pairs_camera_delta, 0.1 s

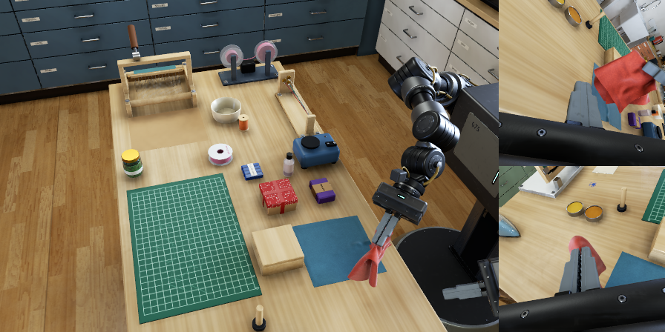R 292 167 1022, -52 84 -13, -79 -42 45, 2. L 433 278 982, -90 26 35, -21 -96 17, 0. Camera 1816, 0 -73 -68

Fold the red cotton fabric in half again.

R: position x=+8 y=-7 z=+8 rotation rx=-10.5 ry=-5.4 rz=+5.9 grip=+1 | L: position x=+0 y=+0 z=+0 rotation rx=+0.0 ry=+0.0 rz=+0.0
